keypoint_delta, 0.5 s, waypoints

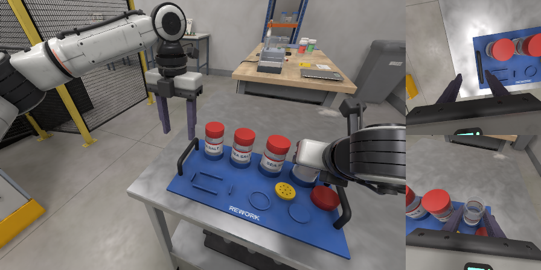R 286 317 304, 28 71 64, 92 -1 -38, 57. L -69 271 383, 0 100 0, 93 0 -38, 70. Base. Camera 389, 0 60 80, 100 0 0

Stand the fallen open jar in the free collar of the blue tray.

R499511498488499506514499496 L500500500500500500500500500 B500500500
